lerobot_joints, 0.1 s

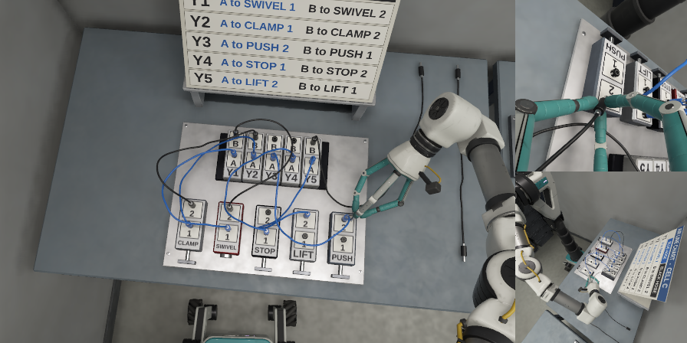R joints 70 42 -102 40 -51 101 94, 477 -289 59, -56 50 -66, 34 86 37, 8, tips 0 -11 197, 10 6 198, -9 4 198. Torso joints 439. Base. Camera 310 -67 1083, 24 1 -97, 2 -100 -1
{"j1.pos": 69.6, "j2.pos": 42.4, "j3.pos": -102.4, "j4.pos": 40.1, "j5.pos": -50.8, "j6.pos": 101.2, "j7.pos": 94.2, "grip.pos": 5, "thumb_x.pos": 0.0, "thumb_y.pos": -10.8, "thumb_z.pos": 197.3, "index_x.pos": 9.8, "index_y.pos": 5.7, "index_z.pos": 198.4, "middle_x.pos": -8.7, "middle_y.pos": 4.1, "middle_z.pos": 197.7, "t1.pos": 438.8, "forward.pos": 0.0, "left.pos": 0.0, "turn_left.pos": 0.0}

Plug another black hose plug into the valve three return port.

{"j1.pos": 69.8, "j2.pos": 42.6, "j3.pos": -102.3, "j4.pos": 40.5, "j5.pos": -50.8, "j6.pos": 101.3, "j7.pos": 94.5, "grip.pos": 0, "thumb_x.pos": 0.0, "thumb_y.pos": -5.0, "thumb_z.pos": 195.5, "index_x.pos": -1.0, "index_y.pos": -0.2, "index_z.pos": 194.1, "middle_x.pos": 1.7, "middle_y.pos": -0.4, "middle_z.pos": 193.4, "t1.pos": 438.8, "forward.pos": 0.0, "left.pos": 0.0, "turn_left.pos": 0.0}
